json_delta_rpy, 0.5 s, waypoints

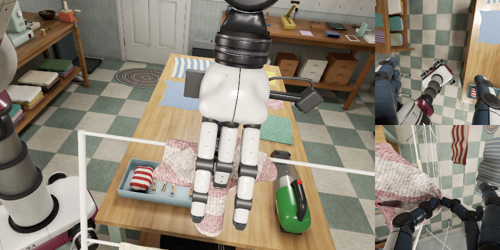R 300 -736 548, -18 -18 -97, -68 -69 25, 1, tips 0 -7 144, 23 78 145, 0 11 146, -23 77 145. L 497 207 711, -4 27 -96, 68 -70 -23, 126, tips 0 76 145, 23 -74 147, 0 -74 147, -23 -74 147. Camera 109 -888 813, 51 60 -62, 79 -60 7

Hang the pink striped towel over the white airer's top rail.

{"right": {"position": {"x": -5.1, "y": -5.1, "z": -83.1}, "rotation": {"roll": -0.7, "pitch": 0.0, "yaw": 0.4}, "grip": 0.00, "thumb": {"thumb_x": 0.0, "thumb_y": 22.5, "thumb_z": -13.7}, "index": {"index_x": 0.0, "index_y": 1.6, "index_z": -0.7}, "middle": {"middle_x": 0.0, "middle_y": -36.9, "middle_z": -24.0}, "ring": {"ring_x": 0.0, "ring_y": 0.6, "ring_z": 0.2}}, "left": {"position": {"x": -0.1, "y": -0.2, "z": 0.1}}}
